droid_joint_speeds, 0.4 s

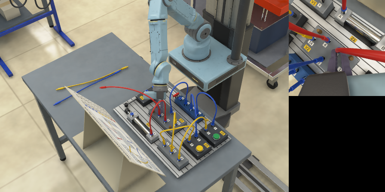R joints 2 35 35 118 8 -6 -34, 540 277 77, 42 50 -76, 77 -64 1, 9. Torso joints 455. Base. Camera 1201 1160 1398, -37 -56 -74, -80 60 -5

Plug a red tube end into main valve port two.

[0.00, 0.00, 0.00, 0.00, 0.00, -0.01, 0.00, 1.00, 0.000, 0.000, 0.000, 0.000]
